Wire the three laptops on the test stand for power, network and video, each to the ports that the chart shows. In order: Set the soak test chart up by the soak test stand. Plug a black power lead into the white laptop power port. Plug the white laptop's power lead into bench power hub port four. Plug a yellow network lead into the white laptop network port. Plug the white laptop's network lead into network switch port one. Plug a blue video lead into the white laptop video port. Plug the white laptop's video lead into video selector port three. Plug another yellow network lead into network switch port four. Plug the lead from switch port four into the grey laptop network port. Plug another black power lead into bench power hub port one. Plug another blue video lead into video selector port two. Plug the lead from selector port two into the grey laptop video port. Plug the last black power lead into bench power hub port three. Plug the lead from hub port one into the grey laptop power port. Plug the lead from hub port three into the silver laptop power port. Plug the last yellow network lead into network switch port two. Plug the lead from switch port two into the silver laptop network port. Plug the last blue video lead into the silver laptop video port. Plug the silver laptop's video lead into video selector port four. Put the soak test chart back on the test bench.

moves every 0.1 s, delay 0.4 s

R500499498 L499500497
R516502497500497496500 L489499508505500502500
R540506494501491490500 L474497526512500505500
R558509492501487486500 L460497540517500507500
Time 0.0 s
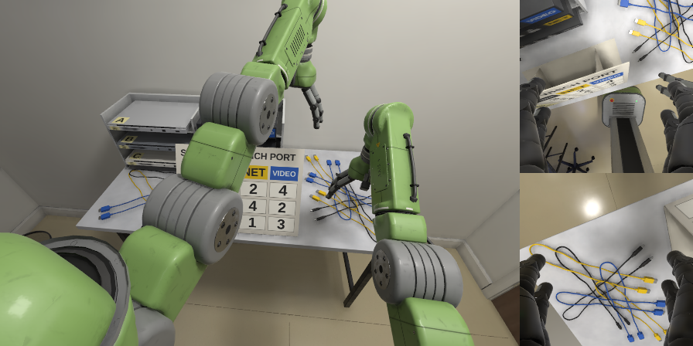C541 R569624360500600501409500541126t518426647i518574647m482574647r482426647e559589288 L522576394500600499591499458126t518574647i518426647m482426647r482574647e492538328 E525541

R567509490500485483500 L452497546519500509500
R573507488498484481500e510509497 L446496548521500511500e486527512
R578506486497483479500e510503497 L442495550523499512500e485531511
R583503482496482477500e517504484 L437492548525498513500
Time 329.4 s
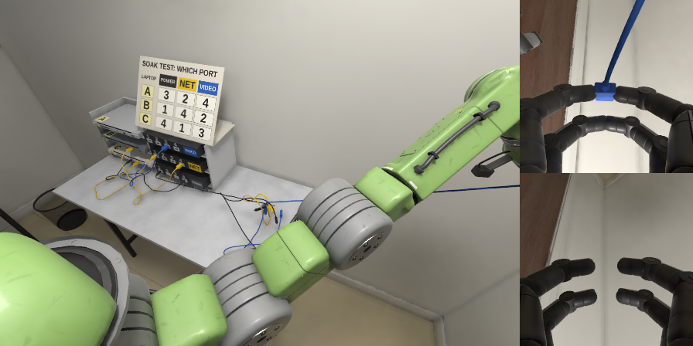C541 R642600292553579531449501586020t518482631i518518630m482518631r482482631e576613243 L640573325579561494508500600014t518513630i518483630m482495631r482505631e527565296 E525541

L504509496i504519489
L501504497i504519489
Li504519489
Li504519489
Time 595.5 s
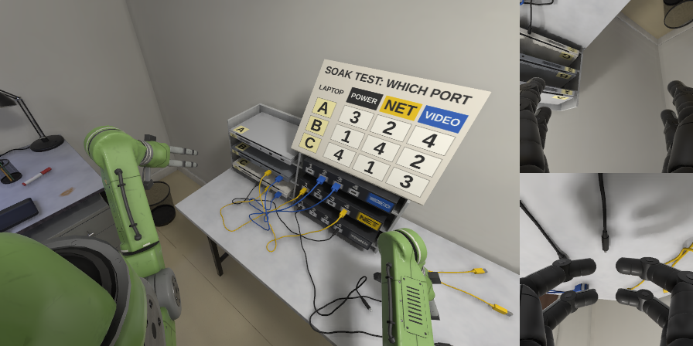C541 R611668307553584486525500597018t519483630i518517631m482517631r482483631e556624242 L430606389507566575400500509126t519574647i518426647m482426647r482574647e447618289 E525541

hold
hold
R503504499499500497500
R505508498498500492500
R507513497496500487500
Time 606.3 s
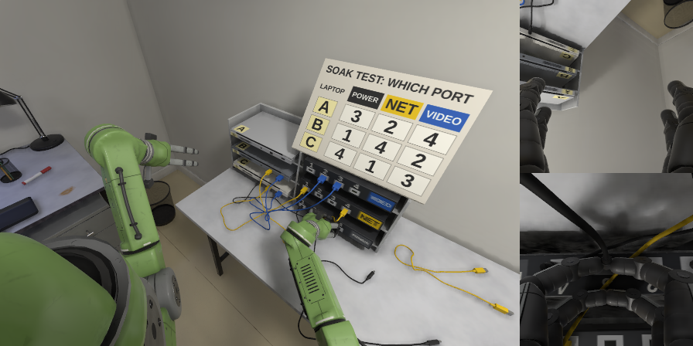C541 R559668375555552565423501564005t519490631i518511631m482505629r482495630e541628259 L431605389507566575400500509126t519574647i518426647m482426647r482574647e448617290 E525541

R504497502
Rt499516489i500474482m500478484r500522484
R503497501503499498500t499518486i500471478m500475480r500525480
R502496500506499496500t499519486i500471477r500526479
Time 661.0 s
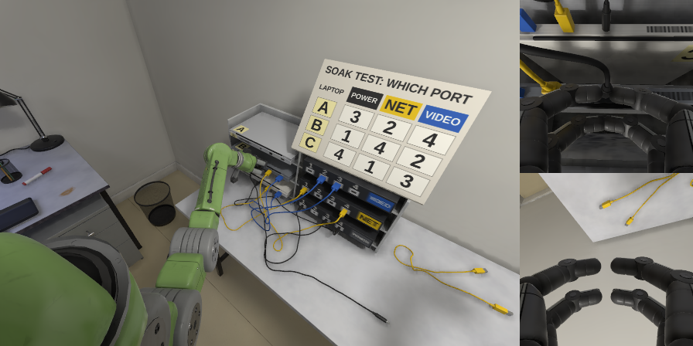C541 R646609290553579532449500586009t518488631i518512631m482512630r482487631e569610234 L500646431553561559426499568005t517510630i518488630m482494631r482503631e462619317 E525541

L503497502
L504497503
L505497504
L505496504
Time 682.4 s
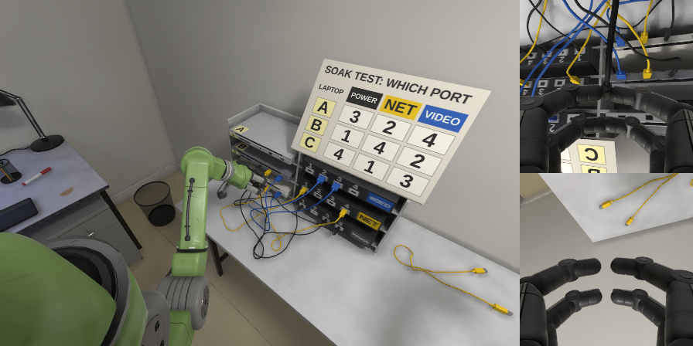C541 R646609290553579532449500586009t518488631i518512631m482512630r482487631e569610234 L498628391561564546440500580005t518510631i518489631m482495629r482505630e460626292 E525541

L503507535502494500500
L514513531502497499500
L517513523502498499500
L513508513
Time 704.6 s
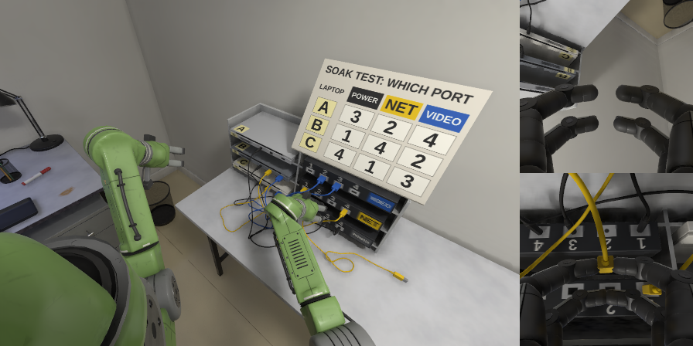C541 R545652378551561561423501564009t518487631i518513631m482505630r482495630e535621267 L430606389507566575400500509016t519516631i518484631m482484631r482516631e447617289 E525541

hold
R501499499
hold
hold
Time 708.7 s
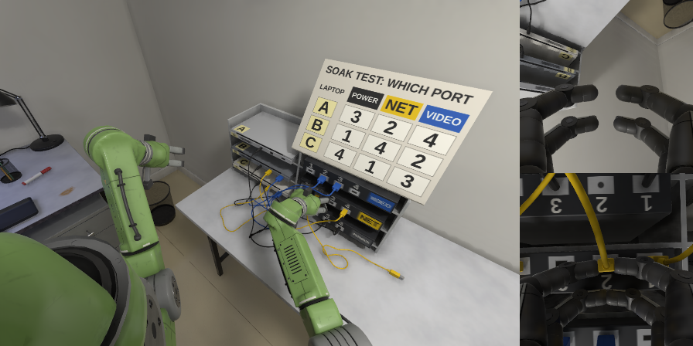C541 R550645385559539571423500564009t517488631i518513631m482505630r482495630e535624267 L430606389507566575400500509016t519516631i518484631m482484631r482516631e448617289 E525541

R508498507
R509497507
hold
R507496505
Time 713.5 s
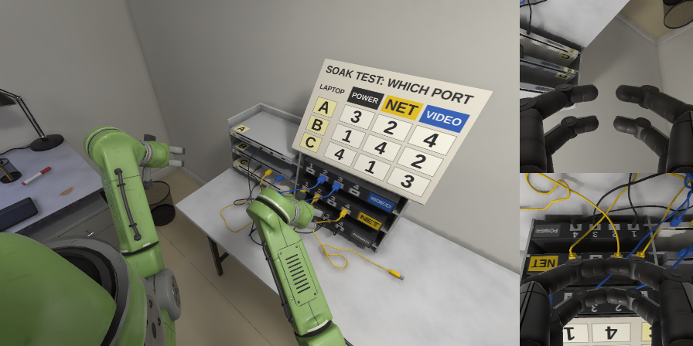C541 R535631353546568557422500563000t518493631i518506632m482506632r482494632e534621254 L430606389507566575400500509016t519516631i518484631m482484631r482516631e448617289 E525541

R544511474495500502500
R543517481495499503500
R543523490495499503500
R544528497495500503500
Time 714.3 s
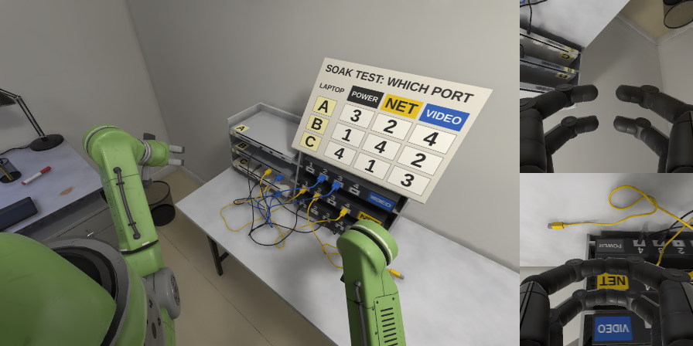C541 R570639331537579549420500560000t518494630i518505631m482505631r482494631e549628234 L430605389507566575400500509016t519516631i518484631m482484631r482516631e447617290 E525541

R541530501496499503500
R537527502496500503500
R528520501497500502500
R518512499
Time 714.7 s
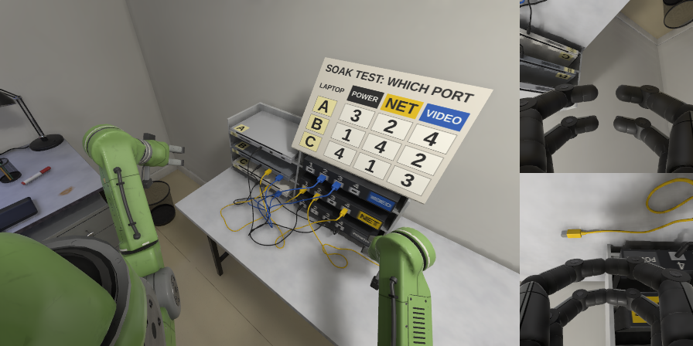C541 R587651331533583544420500560000t518494630i518505631m482505631r482494631e553630235 L430605389507566575400500509016t519516631i518484631m482484631r482516631e447617289 E525541

R509505499
R503501499
R500500499500500500500
hold
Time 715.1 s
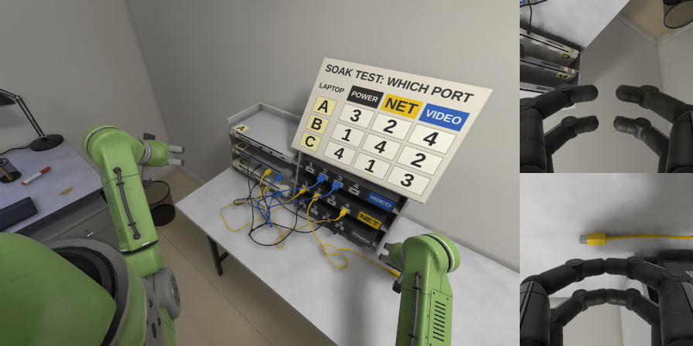C541 R605664332528588539419500559000t518494630i518505631m482505631r482494631e559631240 L430605389507566575400500509016t519516631i518484631m482484631r482516631e447617289 E525541

hold
R502503501
R504508503
R507515506
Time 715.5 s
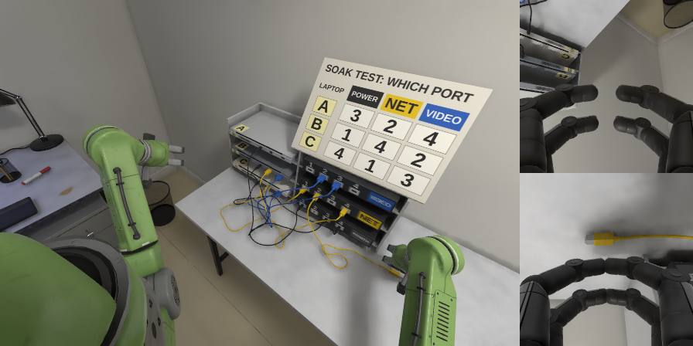C541 R607666332528588538419500559000t518494630i518505631m482505631r482494631e559631240 L430605389507566575400500509016t519516631i518484631m482484631r482516631e447617289 E525541

R509519507
R507517506
R504511503
R502505501
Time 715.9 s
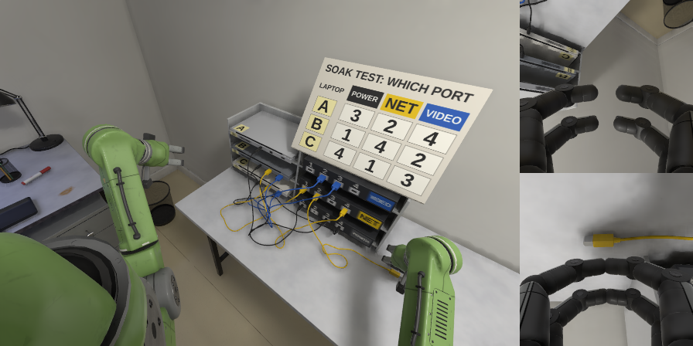C541 R608668333528588538419500559000t518494630i518505631m482505631r482494631e560632241 L430605389507566575400500509016t519516631i518484631m482484631r482516631e447617289 E525541

hold
R500503498
R499507497
R500507498
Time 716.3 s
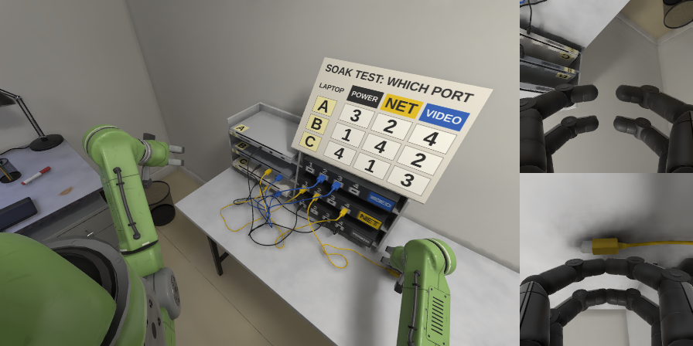C541 R610675335528588538419500559000t518494630i518505631m482505631r482494631e561633243 L430605389507566575400500509016t519516631i518484631m482484631r482516631e447617289 E525541

R500505499
R499502497
R497501495
R496501494
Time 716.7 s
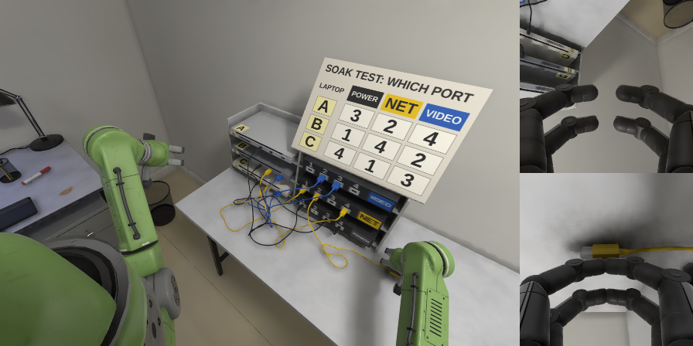C541 R610677335528588538419500559000t518494630i518505631m482505631r482494631e561633243 L430605389507566575400500509016t519516631i518484631m482484631r482516631e447617289 E525541

R496502493
R496502493
R497502493t500507496i500490494m500490494r500511493
R497501494i500489493m500489493r500512493
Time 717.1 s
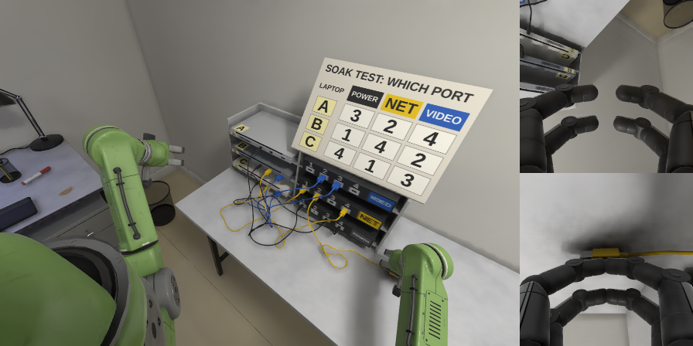C541 R610678335528588539419500559000t518494630i518505631m482505631r482494631e561634242 L430605389507566575400500509016t519516631i518484631m482484631r482516631e447617289 E525541

R498499496
R499495498
R499491499
R499483499
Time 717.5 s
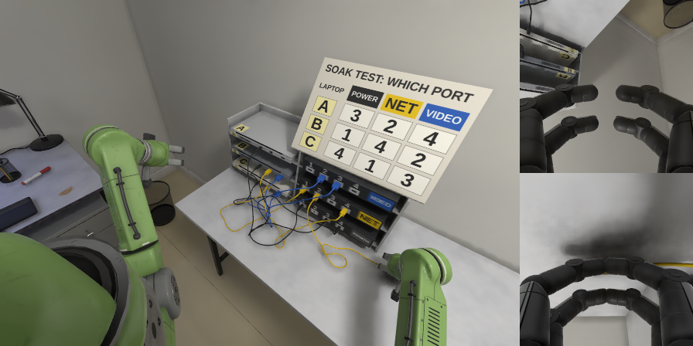C541 R608679332528588538419500559000t518494630i518505631m482505631r482494631e559635239 L430605389507566575400500509016t519516631i518484631m482484631r482516631e447617289 E525541

R500478498
R500483498
hold
hold
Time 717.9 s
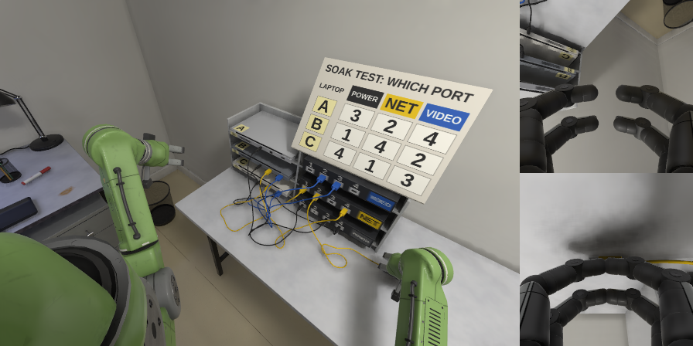C541 R608677331528588539419500559000t518494631i518505631m482505631r482494631e559634239 L430605389507566575400500509016t519516631i518484631m482484631r482516631e447617289 E525541

hold
hold
hold
R500500500
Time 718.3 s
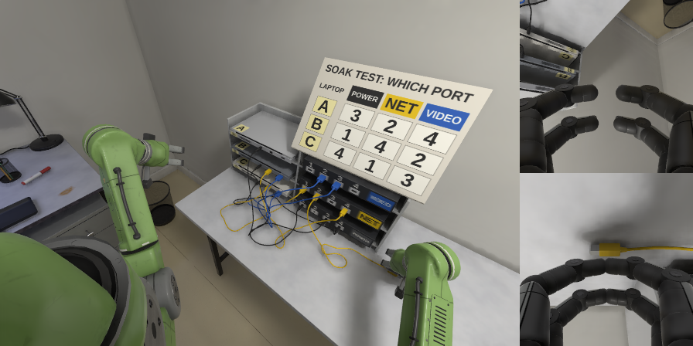C541 R607671331528588539419500559000t518494631i518505631m482505631r482494631e559633239 L430605389507566575400500509016t519516631i518484631m482484631r482516631e447617289 E525541

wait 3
R503503504
R506506510
R508508512
R508508511
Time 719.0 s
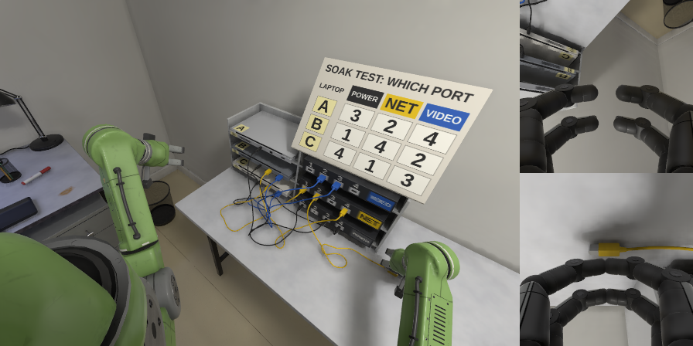C541 R607671331528588538419500559000t518494631i518505631m482505631r482494631e559633239 L430605389507566575400500509016t519516631i518484631m482484631r482516631e447617289 E525541

R505505506
R501502502
R500503500
R501506500
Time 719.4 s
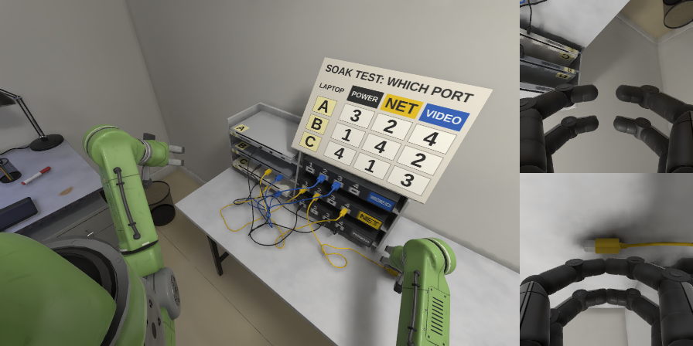C541 R610674336528588538419500559000t518494631i518505631m482505631r482494631e561632243 L430605389507566575400500509016t519516631i518484631m482484631r482516631e447617289 E525541

R501507500
R501506500
R502503501
R503501502t500506496i500490494m500490494r500511493
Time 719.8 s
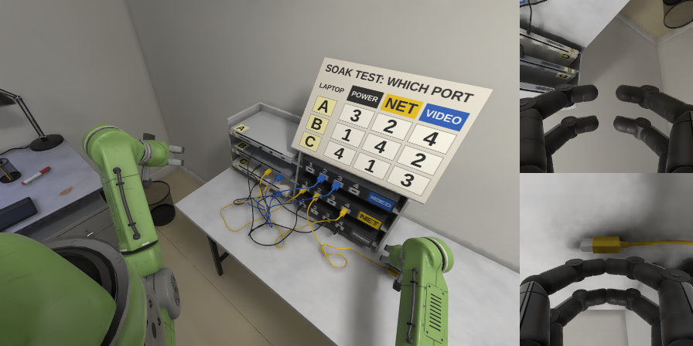C541 R611675337528588538419500559000t518494631i518505631m482505631r482494631e561632244 L430605389507566575400500509016t519516631i518484631m482484631r482516631e447617289 E525541

R503501503t500507496i500489494m500489494r500512493
R504501504i500489493m500488493
R504502505
R504501504
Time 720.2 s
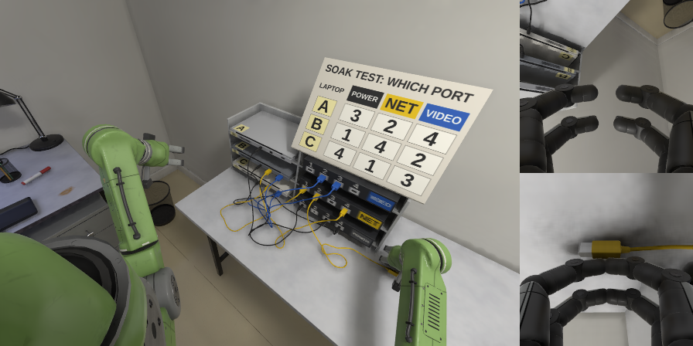C541 R611678338528588539419500559000t518494630i518505631m482505631r482494631e562633245 L430605389507566575400500509016t519516631i518484631m482484631r482516631e447617289 E525541

R503500503
R503500503
hold
R501499500
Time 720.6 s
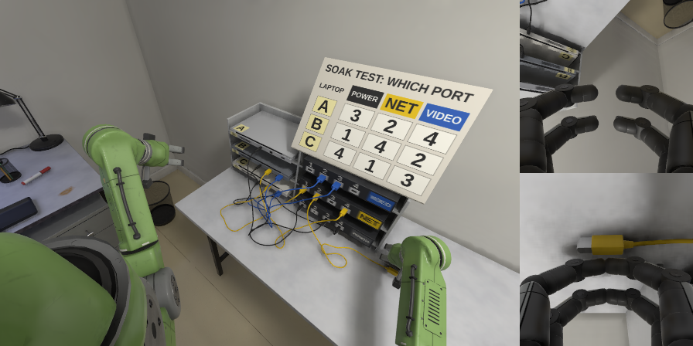C541 R613679340528588538419500559000t518494631i518505631m482505631r482494631e563632247 L430605389507566575400500509016t519516631i518484631m482484631r482516631e447617289 E525541

hold
hold
R498502498
R496504496
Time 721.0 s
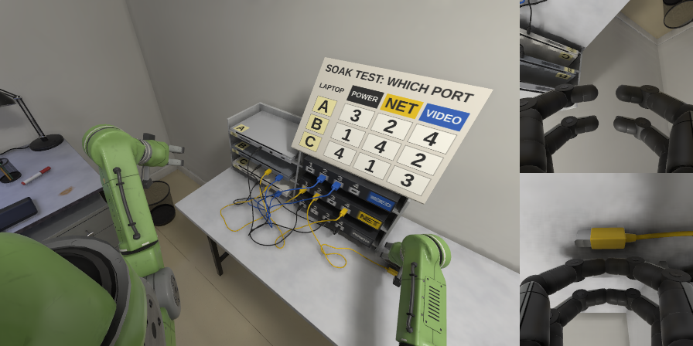C541 R614679341528588538419500559000t518494631i518505631m482505631r482494631e564632249 L430605389507566575400500509016t519516631i518484631m482484631r482516631e447617289 E525541

R496505496
R497503497
R498502497
R498500497
R498498496
R498495496
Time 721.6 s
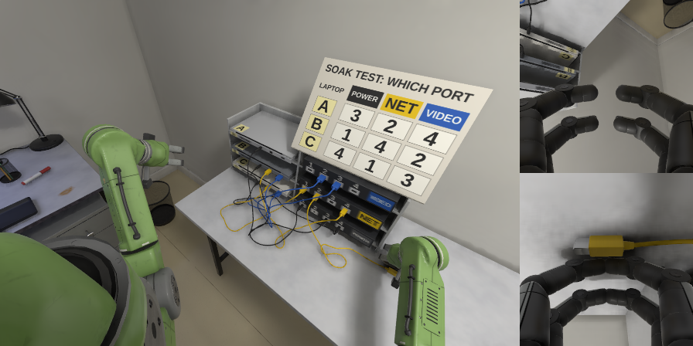C541 R613680341528588539419500559000t518494631i518505631m482505631r482494631e563632247 L430605389507566575400500509016t519516631i518484631m482484631r482516631e447617289 E525541

R498495496
R498495495t500505497i500492495m500492495r500509495
R497496494t500503498i500494497m500494497r500507496
R496496494
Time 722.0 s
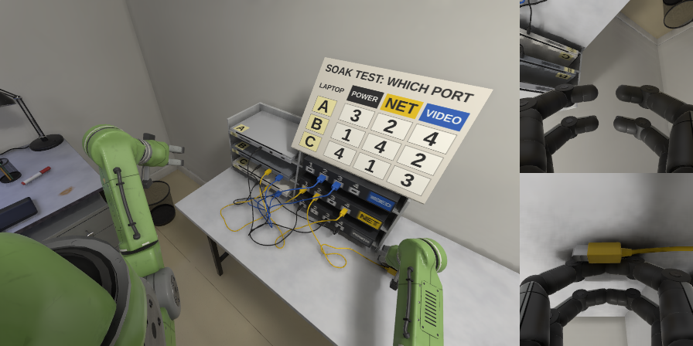C541 R612681340528588538419500559000t518494631i518505631m482505631r482494631e562633246 L430605389507566575400500509016t519516631i518484631m482484631r482516631e447617289 E525541

R495498494t500504497i500493496m500493496
R496498493t500505497i500492495m500492495r500509495
R496499493t500506497i500491495m500491495r500510494
R496499493t500506496i500490494m500490494r500511493
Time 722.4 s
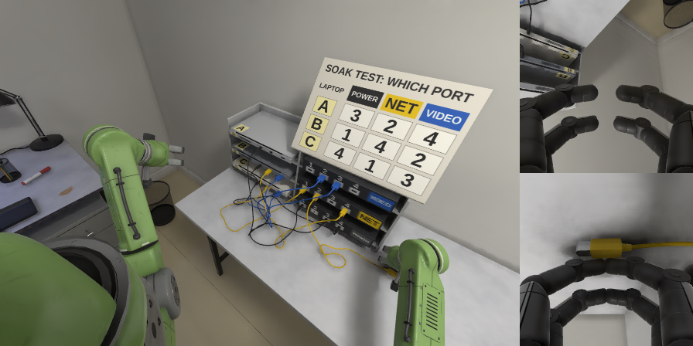C541 R611679338528588539419500559000t518494631i518505631m482505631r482494631e562633245 L430605389507566575400500509016t519516631i518484631m482484631r482516631e447617289 E525541

R498495496t500507496i500489493m500489493r500512493
R499492498m500488493r500512493
R500486500
R500484499
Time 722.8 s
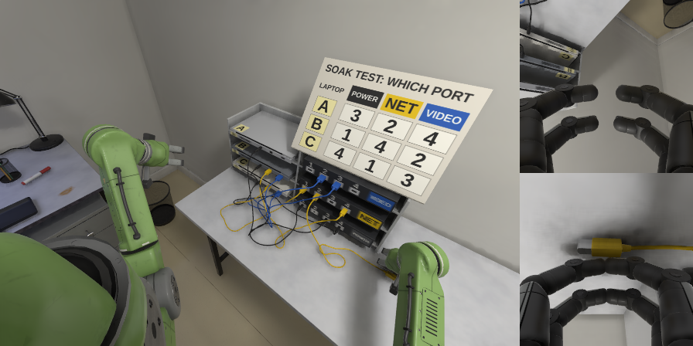C541 R609678336528588539419500559000t518494631i518505631m482505631r482494631e560634242 L430605389507566575400500509016t519516631i518484631m482484631r482516631e447617289 E525541

R500488499r500512492
R500495499
hold
hold
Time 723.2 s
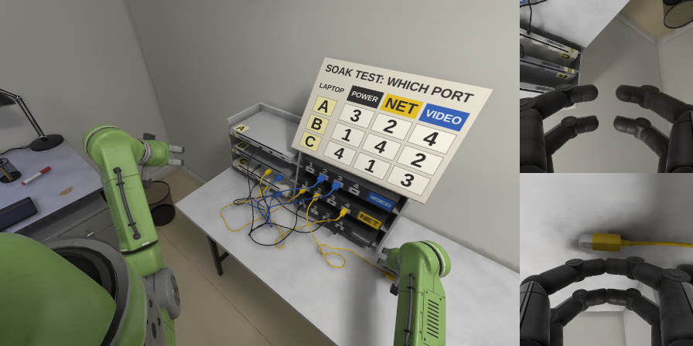C541 R608676335528588539419500559000t518494631i518505631m482505631r482495631e560633242 L430605389507566575400500509016t519516631i518484631m482484631r482516631e447617289 E525541

R500502503500494500500
R500505507500488500500
R499508511500483500500
R498511512500482500500
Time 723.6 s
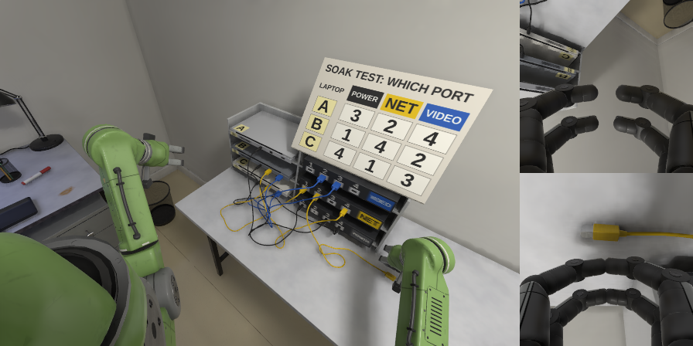C541 R608672335528588538419500559000t518494631i518505631m482505631r482495631e560632242 L430605389507566575400500509016t519516631i518484631m482484631r482516631e447617289 E525541

R498514508500487500500
R499515502500493500500
R497513497
R494508493
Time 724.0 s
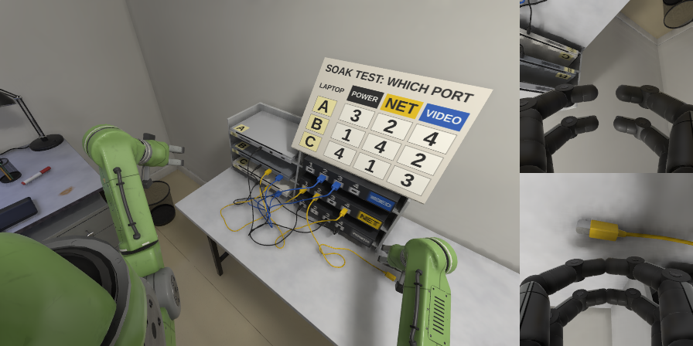C541 R607674338522588542411500546000t518494631i518505631m482505631r482495631e562632244 L430605389507566575400500509016t519516631i518484631m482484631r482516631e447617289 E525541

R491505488
R489501486
R488500485
R488500486
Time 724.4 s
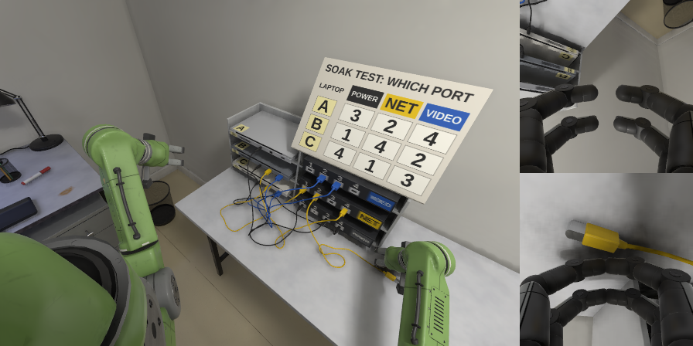C541 R606680340516588544406500534000t518494631i518505631m482505631r482495631e562633244 L430605389507566575400500509016t519516631i518484631m482484631r482516631e447617289 E525541

R488500486
R489498486t500506496i500490494m500490494r500511493
R492490490t500507496i500489494m500489494r500512493
R495481495i500489493m500488493
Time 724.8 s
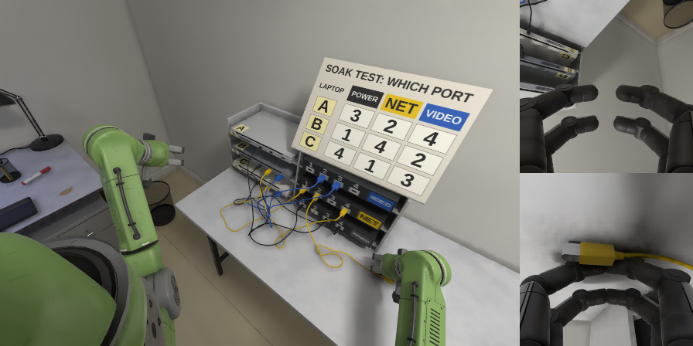C541 R603681336516588544406500534000t518494631i518505631m482505631r482495631e559635239 L430605389507566575400500509016t519516631i518484631m482484631r482516631e447617289 E525541

R497474497
R496472496500500500500
R496474496r500513492
R498481496r500512492
